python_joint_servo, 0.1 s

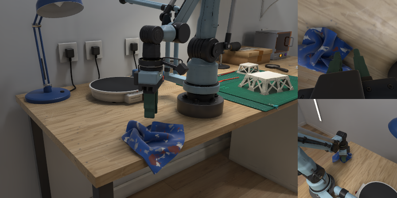R joints -5 -7 139 0 90 56, 232 21 807, 0 0 -100, -77 -64 0, 28. Camera 674 582 1084, -58 -75 -32, -79 61 0
arm.servo_j([-0.091, -0.131, 2.421, 0.000, 1.569, 0.974])
arm.gripper.move(0.028)

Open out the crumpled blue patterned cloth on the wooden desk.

arm.servo_j([-0.094, -0.136, 2.413, -0.002, 1.568, 0.972])
